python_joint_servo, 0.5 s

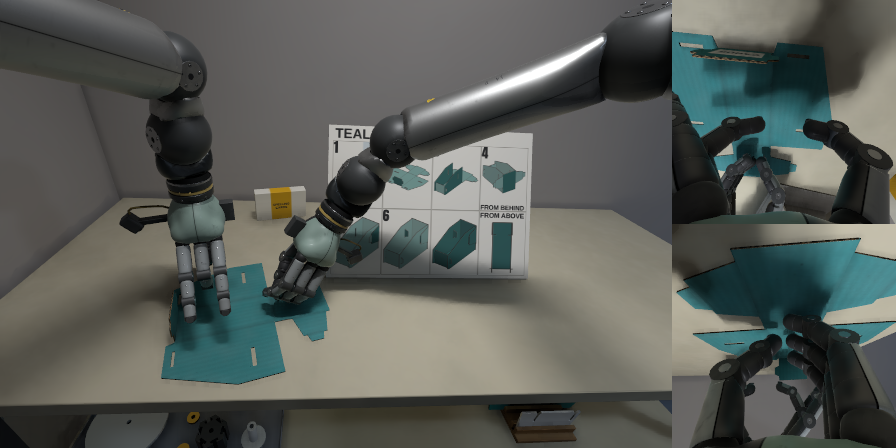R joints 91 15 -118 83 -29 16 -17, 555 94 31, -2 58 -82, -100 -4 0, 3, tips 0 -11 145, 23 8 146, 0 10 147, -23 10 147. L joints 96 30 -111 82 -73 8 -35, 591 208 58, -1 0 -100, 100 4 -1, 36, tips 0 28 129, 23 -102 130, 0 -26 131, -23 -103 129. Torso joints 709. Base. Camera 149 141 409, 81 -28 -52, -30 -95 6
right.servo_j([1.587, 0.257, -2.061, 1.452, -0.502, 0.287, -0.299])
right.gripper.move(0.003)
right.move_thumb(0.000, -0.011, 0.145)
right.move_index(0.023, 0.008, 0.146)
right.move_middle(0.000, 0.010, 0.147)
right.move_ring(-0.023, 0.010, 0.147)
left.servo_j([1.684, 0.531, -1.944, 1.437, -1.272, 0.141, -0.619])
left.gripper.move(0.036)
left.move_thumb(0.000, 0.028, 0.129)
left.move_index(0.023, -0.102, 0.130)
left.move_middle(0.000, -0.026, 0.131)
left.move_ring(-0.023, -0.103, 0.129)
torso.move(0.709)
base.move(0.000, 0.000, 0.000)

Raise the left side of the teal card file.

right.servo_j([1.571, 0.253, -2.068, 1.436, -0.492, 0.283, -0.312])
right.move_index(0.023, 0.012, 0.150)
right.move_middle(0.000, 0.009, 0.147)
right.move_ring(-0.023, 0.009, 0.147)
left.servo_j([1.645, 0.404, -1.968, 1.214, -1.265, 0.214, -0.714])
left.move_index(0.023, -0.104, 0.128)
left.move_ring(-0.023, -0.102, 0.129)
